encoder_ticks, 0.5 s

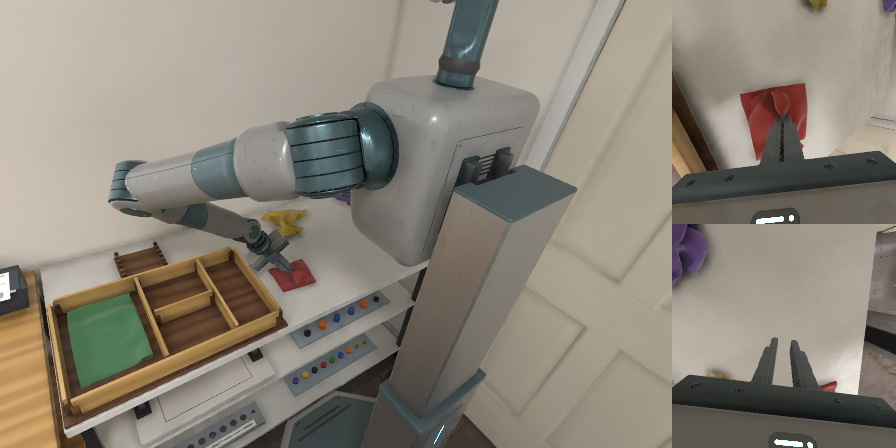R joints 59 45 -79 80 84 -81 -37, 579 -325 121, -22 13 -97, -91 33 25, 22. L joints 64 30 -121 95 77 -18 -119, 457 28 20, -5 -59 -81, -6 -81 59, 3. Torso joints 928. Base. Camera -319 550 855, 62 -56 -56, -60 -79 12
2720,2563,1145,2961,3006,1124,1630,22,2778,2392,672,3135,2929,1847,698,3,928,0,0,2048

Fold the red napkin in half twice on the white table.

2720,2563,1145,2961,3006,1124,1630,22,2774,2392,682,3144,2892,1837,732,15,928,0,0,2048
